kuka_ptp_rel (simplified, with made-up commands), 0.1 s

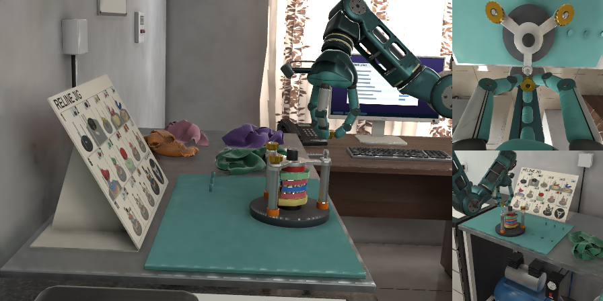R joints 9 15 117 41 -111 132, 451 11 189, 0 0 -100, -47 -88 0, 21, tips 0 -18 152, 17 10 151, -16 9 152. Torso joints 844. Base. Camera 636 1129 400, 2 -97 -23, -100 -3 3

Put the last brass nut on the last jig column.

PTP_REL {A1 0.04, A2 -0.04, A3 -0.31, A4 -0.06, A5 0.25, A6 -0.27}
GRIP(6.3)
